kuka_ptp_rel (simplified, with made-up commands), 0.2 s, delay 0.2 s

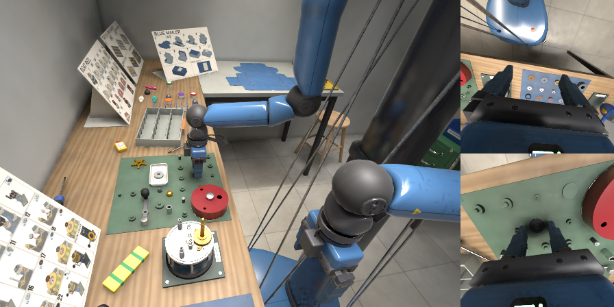R joints 16 -13 93 0 -80 -16, 328 -286 27, 0 0 -100, -1 100 0, 44. L joints -10 -47 141 0 -94 10, 159 202 192, 0 0 -100, 0 100 0, 94. Torso joints 845. Base. Camera 407 399 645, -22 -76 -61, -97 21 9

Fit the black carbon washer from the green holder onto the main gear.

R: PTP_REL {A1 0.03, A2 0.36, A3 -1.11, A4 0.00, A5 0.71, A6 -0.03}
L: PTP_REL {A1 -0.08, A2 0.15, A3 -0.05, A4 -0.01, A5 -0.14, A6 0.08}
